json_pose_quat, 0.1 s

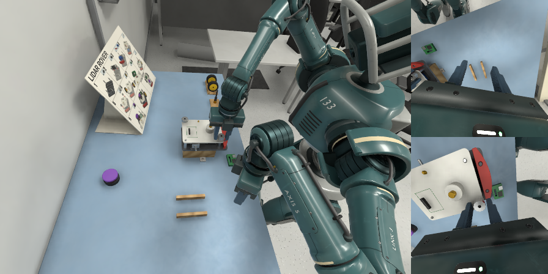R 383 54 127, 0 0 -100, -98 -19 0, 31. L 318 292 200, 0 0 -100, 26 97 0, 54. Base. Camera 436 550 675, 0 -66 -75, -98 -14 12
{"right": {"position": [0.383, 0.054, 0.127], "rotation": [0.000, 0.770, -0.638, -0.001], "gripper": 0.031}, "left": {"position": [0.318, 0.292, 0.200], "rotation": [0.002, -0.130, -0.992, -0.002], "gripper": 0.054}, "base": [0.000, 0.000, 0.000]}

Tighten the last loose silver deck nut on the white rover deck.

{"right": {"position": [0.383, 0.054, 0.126]}}
